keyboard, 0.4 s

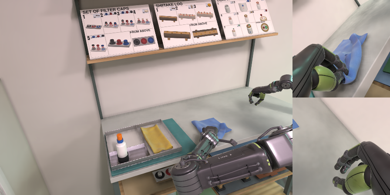R 648 581 1081, -12 98 17, -60 -21 77, 12, tips 15 33 124, 24 61 125, 6 60 125, -10 40 66, -21 39 59. L 309 664 838, 15 90 41, -31 44 -84, 0, tips 14 -57 117, 23 -53 125, 5 -40 118, -10 -42 58, -22 -41 53. Base. Camera 699, -4 41 91, 100 9 0

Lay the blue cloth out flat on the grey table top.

R> x1 L> a6 r17 s12 q1 z43 thumb 0 31 2 index 0 -20 0 middle 1 -12 0 ring 0 1 6 little 0 1 3
